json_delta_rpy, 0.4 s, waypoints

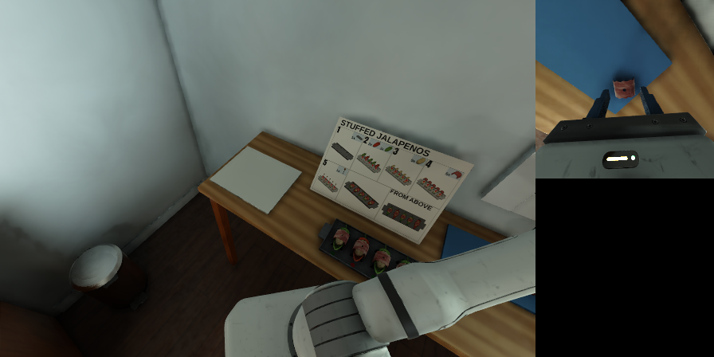R 91 -678 879, 0 0 -100, 6 -100 0, 55. Base. Head -9 48. Camera 1 138 1568, 65 -11 -75, -16 -99 0

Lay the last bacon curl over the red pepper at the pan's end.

{"arm": {"position": {"x": 0.1, "y": -0.9, "z": -30.7}, "rotation": {"roll": 0.0, "pitch": 0.0, "yaw": -1.2}}, "base": {"forward": -0.1, "left": -0.1, "turn_left": 0.0}}
